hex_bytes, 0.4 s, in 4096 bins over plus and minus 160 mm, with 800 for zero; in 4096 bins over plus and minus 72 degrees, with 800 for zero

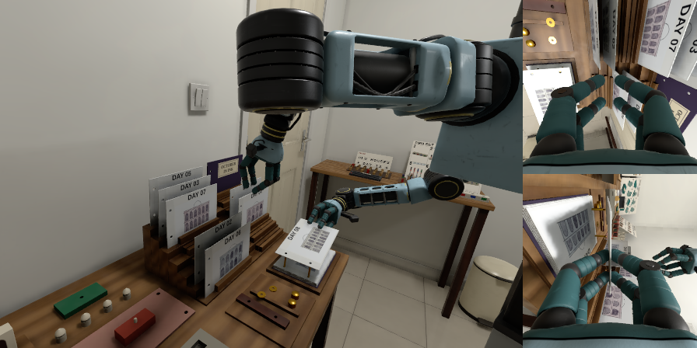R 202 363 713, -65 16 -75, -8 -99 -14, 0, tips 18 -5 130, 19 6 130, -19 5 130, -19 -5 130. L 1 214 625, -23 96 14, -83 -27 49, 12, tips 19 14 131, 19 -14 131, -19 -14 131, -19 14 131. Base. Camera 454, 2 28 96, 100 -8 0

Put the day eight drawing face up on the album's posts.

807788811800800800FFF800800800800800800800800800800800800B6DB9C914784808806E4C800800800800800800800800800800800800800800800
